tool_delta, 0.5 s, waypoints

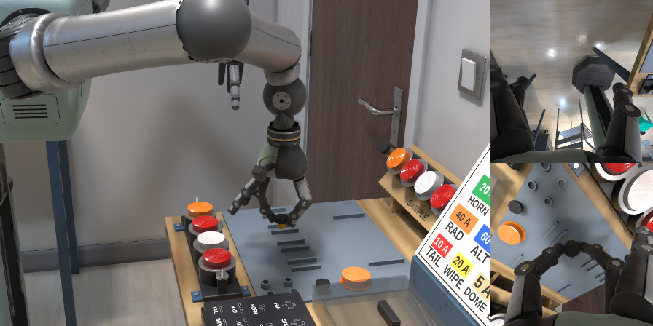R 72 544 1105, 0 100 0, -88 1 47, 21, tips 0 -20 145, 23 92 138, 0 19 147, -23 91 138. L -28 451 1605, 0 100 0, 11 0 -99, 126, tips 0 76 145, 23 -100 131, 0 -74 147, -23 -100 131. Base. Camera 646, 0 37 93, 100 -1 0

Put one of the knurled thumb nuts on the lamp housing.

R459622501499500500485t500503498i500499500m500494498r500500500 L500500501500500500500t500500500i500497497r500497497 B500500500
